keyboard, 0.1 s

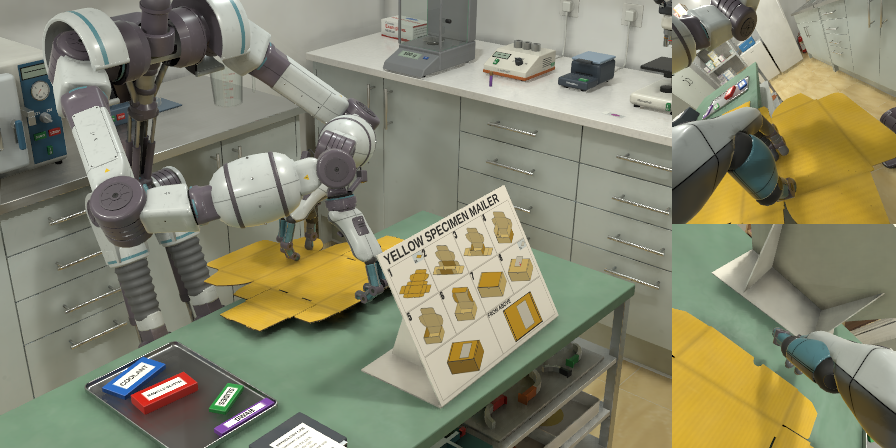R 2 950 1739, -32 94 13, 66 32 -68, 0, tips 83 117 98, 33 101 130, 6 106 138. L -113 1008 2027, 0 100 0, 65 0 76, 40, tips 21 -28 153, 29 -89 155, 6 -88 154. Base. Camera 1905, -1 42 91, 100 2 0

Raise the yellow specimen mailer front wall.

R> f9 w1 k1
